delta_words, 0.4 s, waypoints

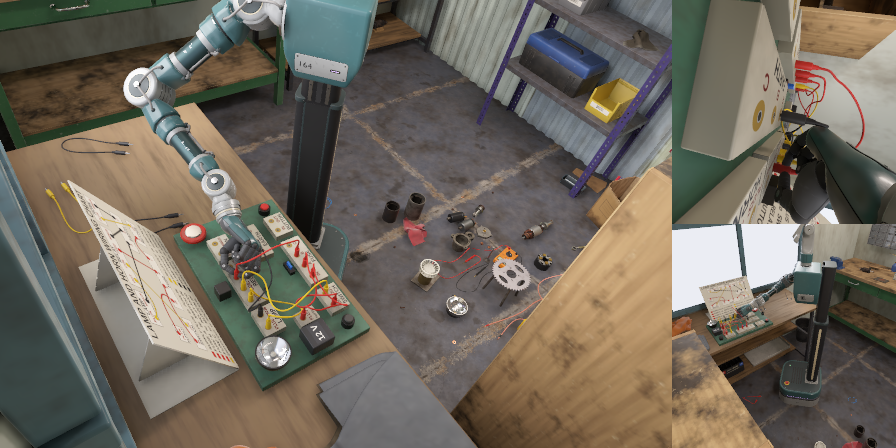R -101 956 667, -21 50 -84, 95 -9 -30, 0, tips 16 36 106, 19 56 107, 6 45 63, -10 43 56, -22 42 51. Base. Camera 1791, 10 74 67, 99 -14 0

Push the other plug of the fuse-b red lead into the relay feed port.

R left 1 down 7 away 2 tipaway 0 open 1t506516491i503486491m500500500r500500500l501499501 B500500500
